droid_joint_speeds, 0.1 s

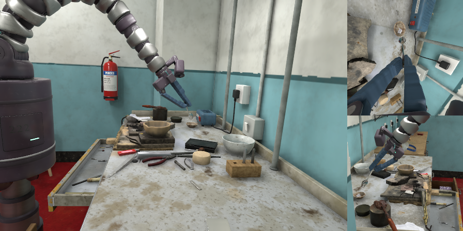R joints -51 15 -19 24 18 0 96, 387 613 136, 46 45 -76, 28 74 61, 8. Torso joints 226. Camera 982 -274 304, -59 78 -20, 79 61 5

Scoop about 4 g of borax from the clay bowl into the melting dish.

[-0.22, -0.11, 0.51, 0.11, -0.14, 0.07, -0.17, 1.00, 0.000]
